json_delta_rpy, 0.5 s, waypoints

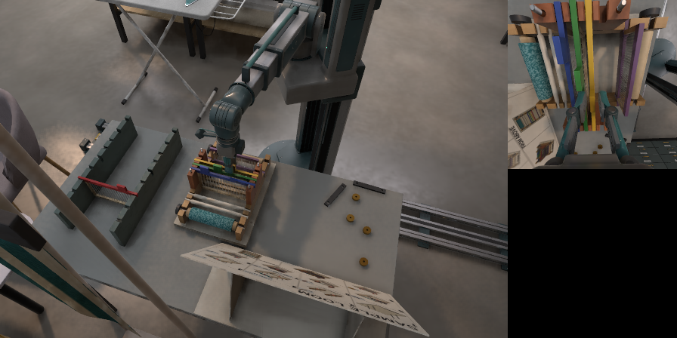R 414 487 171, 0 0 -100, -52 -86 0, 20. Base. Camera 491 1188 1109, -13 -58 -81, -97 22 -1

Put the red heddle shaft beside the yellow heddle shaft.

{"arm": {"position": {"x": 13.4, "y": -2.0, "z": 48.9}}, "base": {"forward": -0.1, "left": 0.1, "turn_left": 0.0}}
